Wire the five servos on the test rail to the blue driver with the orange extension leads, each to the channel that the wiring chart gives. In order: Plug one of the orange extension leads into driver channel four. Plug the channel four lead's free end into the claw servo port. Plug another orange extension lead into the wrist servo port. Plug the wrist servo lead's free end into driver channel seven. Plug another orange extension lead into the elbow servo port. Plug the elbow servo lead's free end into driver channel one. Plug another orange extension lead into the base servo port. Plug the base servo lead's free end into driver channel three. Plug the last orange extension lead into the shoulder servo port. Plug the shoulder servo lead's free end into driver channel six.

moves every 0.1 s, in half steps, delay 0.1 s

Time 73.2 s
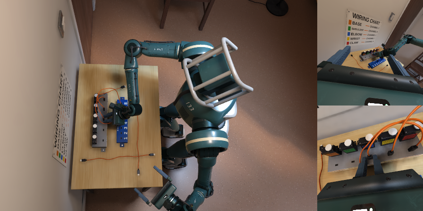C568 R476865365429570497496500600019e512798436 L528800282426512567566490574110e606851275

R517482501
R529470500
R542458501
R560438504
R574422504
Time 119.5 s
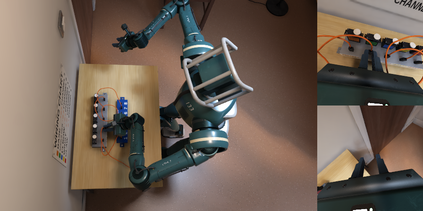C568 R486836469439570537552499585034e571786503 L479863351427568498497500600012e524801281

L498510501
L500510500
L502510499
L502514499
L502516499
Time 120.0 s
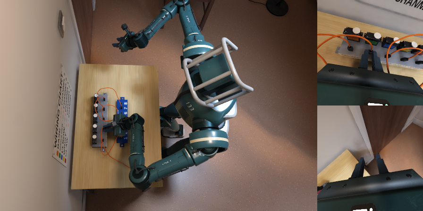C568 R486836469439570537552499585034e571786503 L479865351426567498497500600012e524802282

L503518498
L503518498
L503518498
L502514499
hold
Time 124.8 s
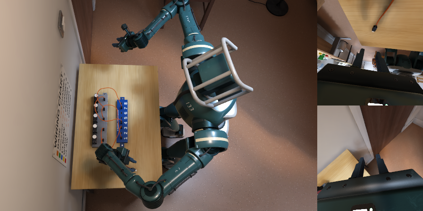C568 R486836469439570537552499585034e571786503 L519854300565574483525501597034e533780263

L498526501e496512505
L500510500500500500500
hold
L500500500
hold
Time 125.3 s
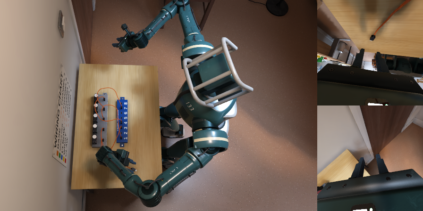C568 R486836469439570537552499585034e571786503 L519861300565574483525500597034e532784264

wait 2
L500522500500504500494
L500546500499506498500
L500554500499506498500
L500548500500504500500
L500532500
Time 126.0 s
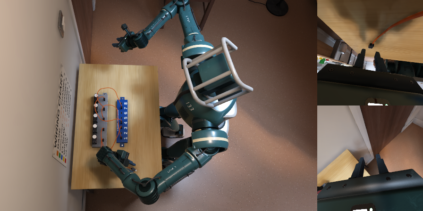C568 R486836469439570537552499585034e571786503 L519870300565574481528500596028e530789267

L498514501
hold
L500500500
hold
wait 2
L502504499500502500500
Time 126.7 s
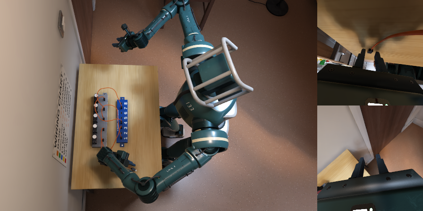C568 R486836469439570537552499585034e571786503 L519873301565574481529500596028e530791268

L503510501501502502472
L503508501
hold
hold
L500496500
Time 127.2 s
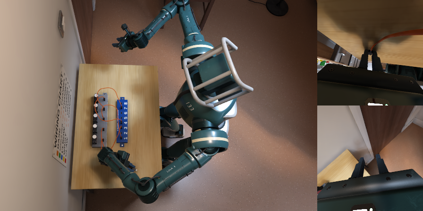C568 R486836469439570537552499585034e571786503 L520874301564574480529500596012e530792268

L500476500e499480498
L500450500501500502500
L499420503503496512500
L501402509505494523500
L502396525508494531500e543434455
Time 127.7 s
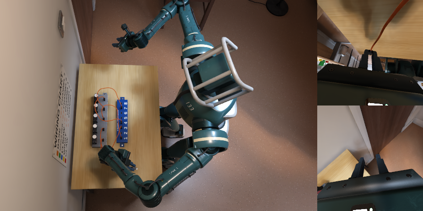C568 R486836469439570537552499585034e571786503 L519861301559579483528500596012e533785264

L505404544509492532500e537438469
L506420568511492536500
L505438585511492538500
L501458597510490541500
L499474604510490544500e481468529
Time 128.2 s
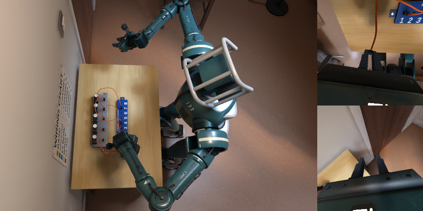C568 R486836469439570538552499585034e571786503 L521840317529595493521501598012e541771257

Re500492500 L496486608509490547500e469466544
L496490610509490547500e460468560
L496494610509490547500e452470577
L495496609507490548500e449470598
L492502608506490549500e447474621
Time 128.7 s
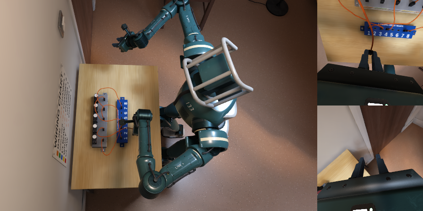C568 R486836469439570538552499585034e571786503 L520836346487599501511501599012e532762271

L487512604505490547500e453486636
L478530598505490544500
L468546590504490543500
L449552576501490542500
L435556557500490540500
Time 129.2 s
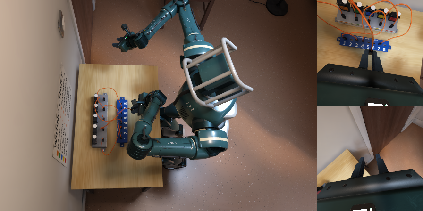C568 R486836469439570538552499585034e571786503 L514844373447585501502500600012e519761307

L437570527501492538500
L448582505500494533500e492578550
L471568495500496522500e493580522
L489546495499496510500e493568497
L497524495e496550486
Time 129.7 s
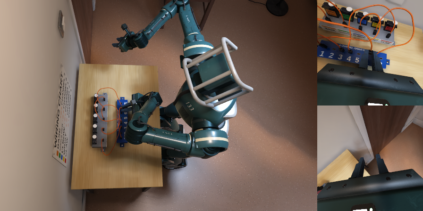C568 R486836469439570538552499585034e571785503 L502861379426568498496500600012e517778325

L498512497e498528487
Le499508496
hold
hold
hold
hold
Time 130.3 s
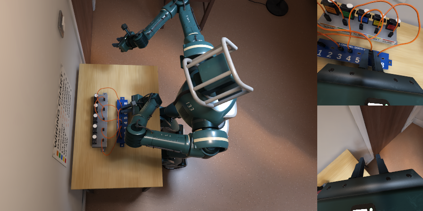C568 R486836469439570538552499585034e571786503 L502863378426567497495500600012e516785323

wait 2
L501504497498502501500
L503506493
L503508493500504500500
L501508494
L501510497
L502512499
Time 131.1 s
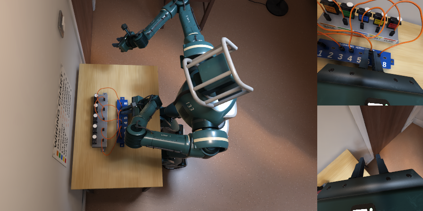C568 R486836469439570537552499585034e571786503 L502865377426567498498500600012e516785322

L500510500
L498510501
L498510501
L500510500
L499514498
